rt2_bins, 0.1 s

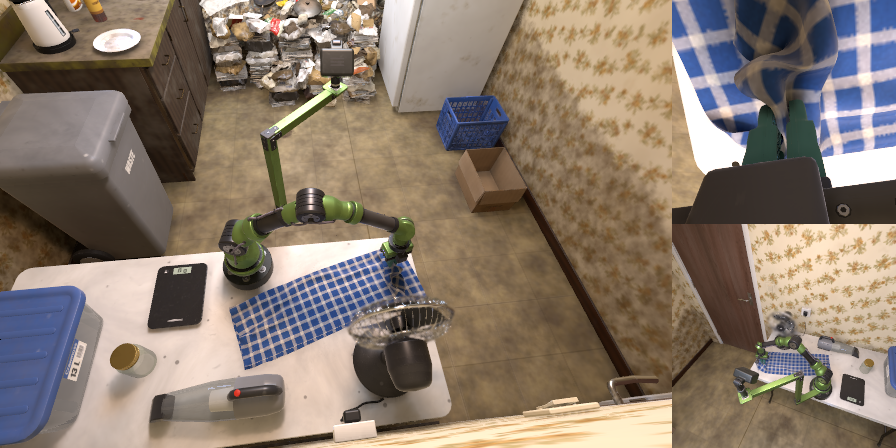R 391 323 790, 0 0 -100, -51 -86 0, 10. Camera 534 -223 1819, -32 44 -84, 78 62 3

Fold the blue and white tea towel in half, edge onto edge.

0 126 126 121 128 128 134 241
